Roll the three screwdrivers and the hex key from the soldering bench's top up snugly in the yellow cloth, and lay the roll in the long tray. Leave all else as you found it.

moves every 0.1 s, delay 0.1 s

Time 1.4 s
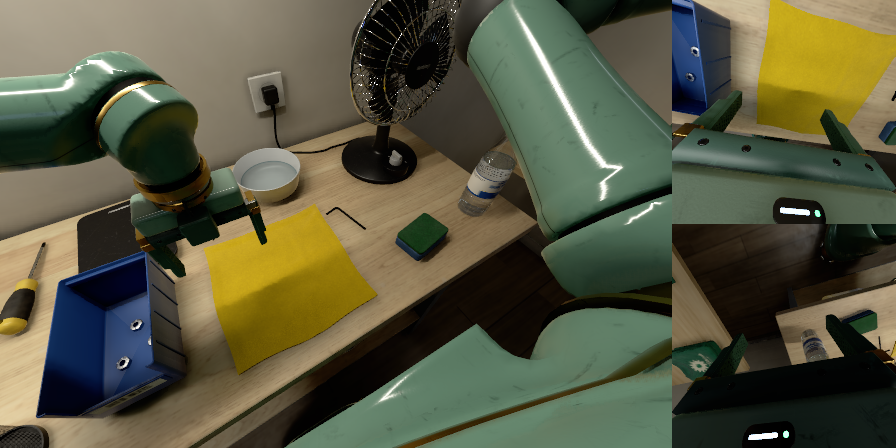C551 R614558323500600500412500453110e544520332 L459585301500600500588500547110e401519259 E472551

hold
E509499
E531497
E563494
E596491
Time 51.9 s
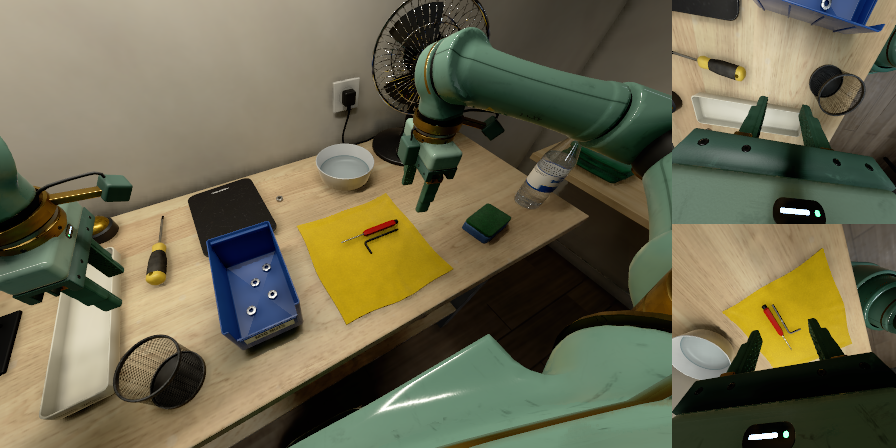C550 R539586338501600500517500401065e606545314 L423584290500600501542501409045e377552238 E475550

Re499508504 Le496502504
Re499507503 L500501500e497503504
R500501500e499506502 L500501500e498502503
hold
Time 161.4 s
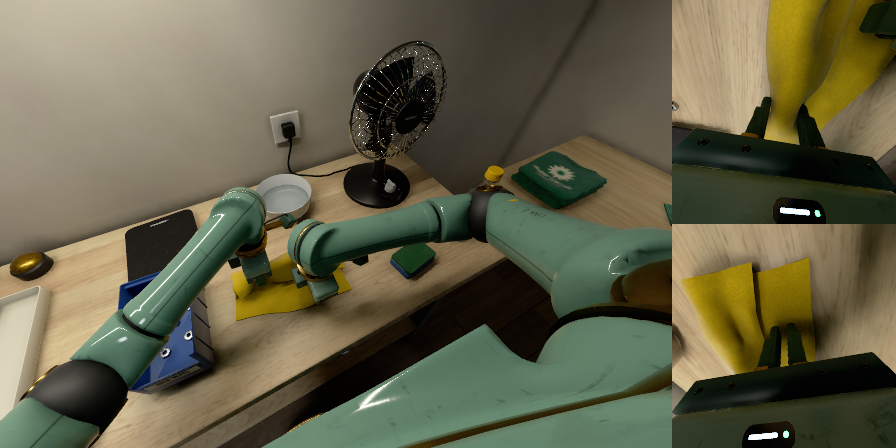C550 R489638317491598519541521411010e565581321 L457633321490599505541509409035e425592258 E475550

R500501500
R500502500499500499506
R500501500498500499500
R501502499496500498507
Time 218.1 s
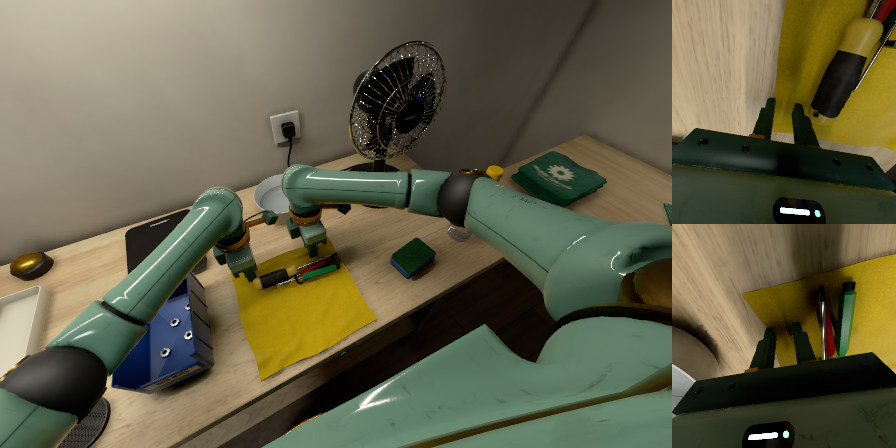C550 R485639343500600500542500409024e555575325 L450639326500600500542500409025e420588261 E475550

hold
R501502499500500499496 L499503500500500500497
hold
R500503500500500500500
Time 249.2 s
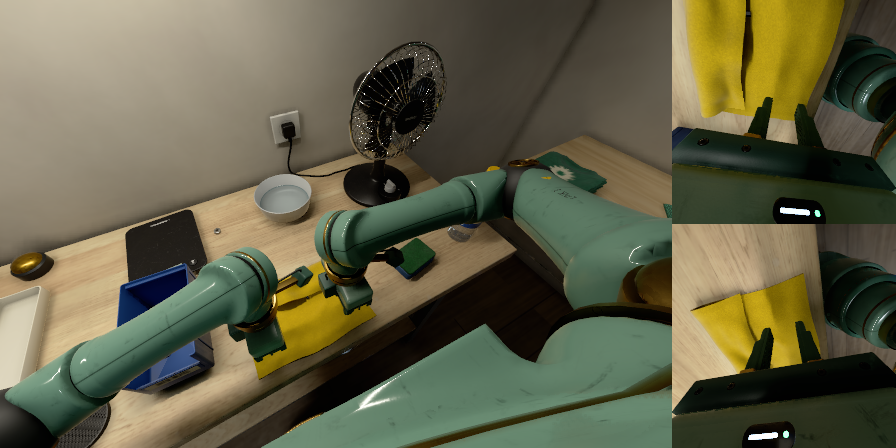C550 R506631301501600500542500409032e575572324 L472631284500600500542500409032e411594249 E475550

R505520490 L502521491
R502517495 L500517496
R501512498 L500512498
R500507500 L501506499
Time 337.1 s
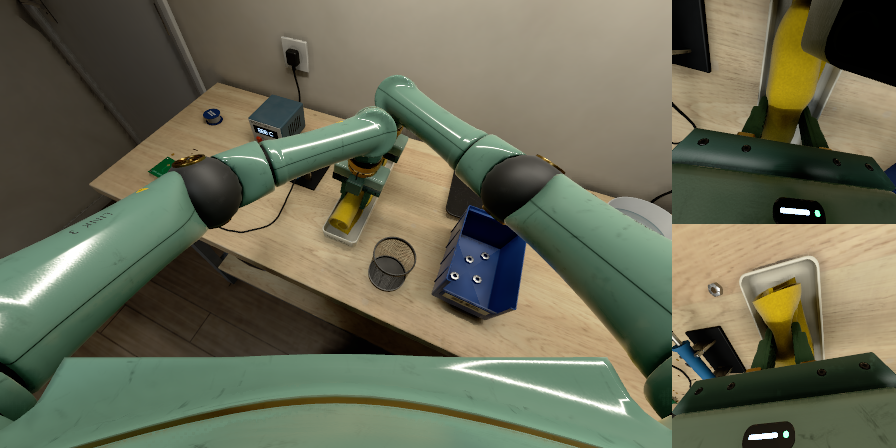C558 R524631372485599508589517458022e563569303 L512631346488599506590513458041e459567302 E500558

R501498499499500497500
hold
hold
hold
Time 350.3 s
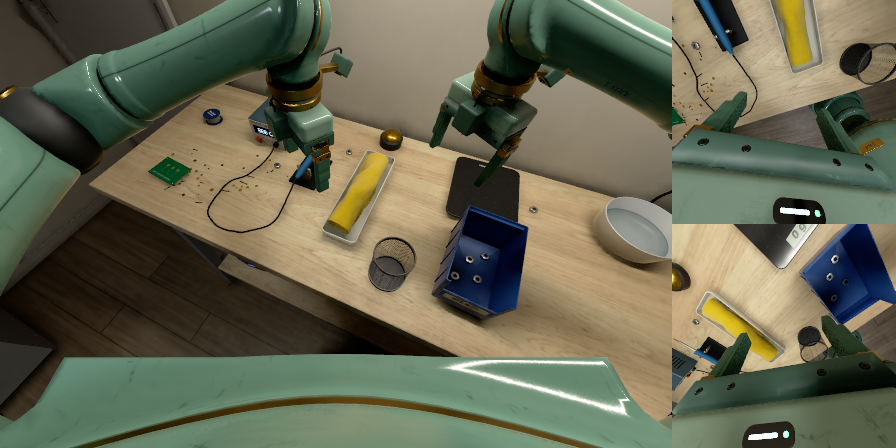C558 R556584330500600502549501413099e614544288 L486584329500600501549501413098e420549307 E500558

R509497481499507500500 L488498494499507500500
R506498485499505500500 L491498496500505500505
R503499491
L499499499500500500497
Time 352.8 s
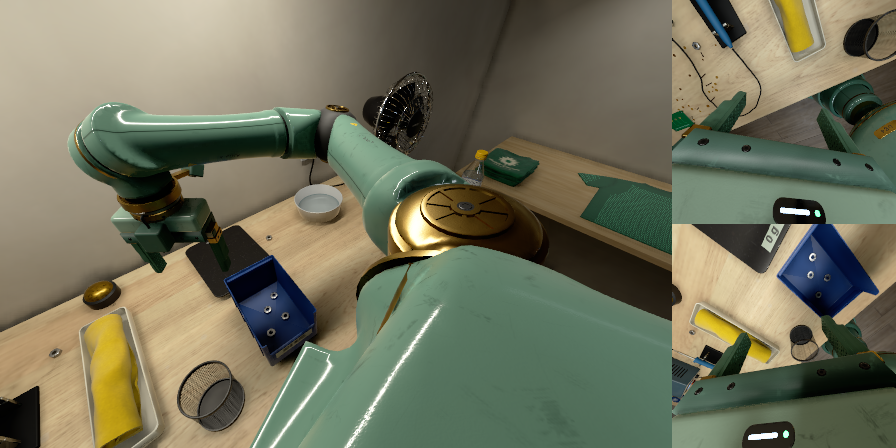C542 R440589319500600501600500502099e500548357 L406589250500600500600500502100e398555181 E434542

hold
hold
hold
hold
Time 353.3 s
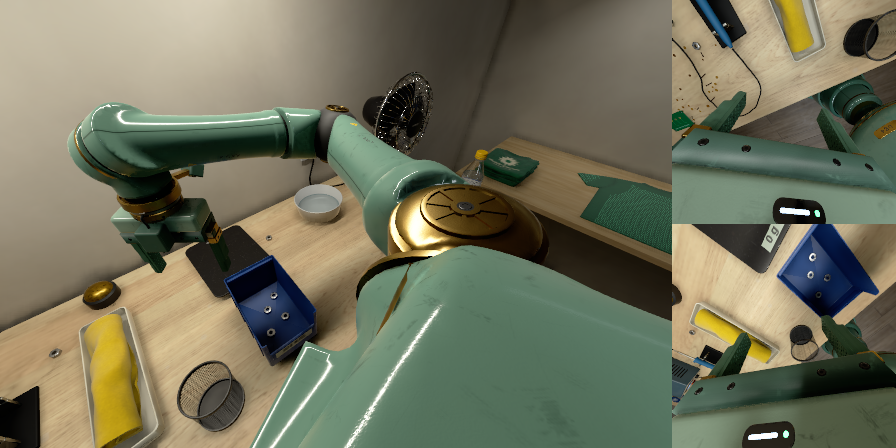C542 R440589319500600501600500502099e500548357 L406589250500600500600500502100e398555181 E434542

done
